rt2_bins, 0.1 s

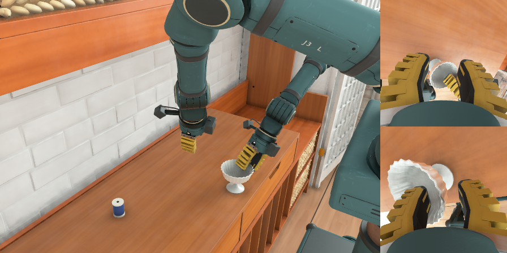R 449 -70 68, 28 39 -88, -26 -85 -46, 38. L 551 83 206, 23 -42 -88, 15 -87 46, 37. Camera 133 750 664, 48 -74 -47, -84 -55 1

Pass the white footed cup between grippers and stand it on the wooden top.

0 128 128 128 128 128 128 255 128 128 128 128 128 128 150
